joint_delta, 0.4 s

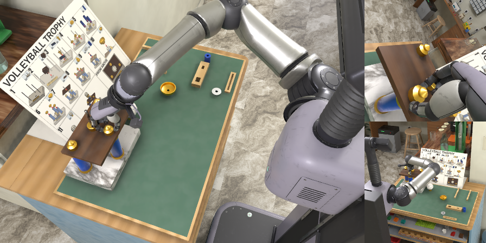R joints 110 30 72 99 -104 -55 55, 547 19 179, 0 0 -100, 93 37 0, 14, tips 11 20 104, 13 58 105, 6 36 59, -8 35 53. Torso joints 749. Base. Camera 207 372 866, 19 -53 -83, -94 -33 -1

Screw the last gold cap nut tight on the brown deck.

R500499500500500500500495t485504500i515496500m500500500r500500500 B500500500
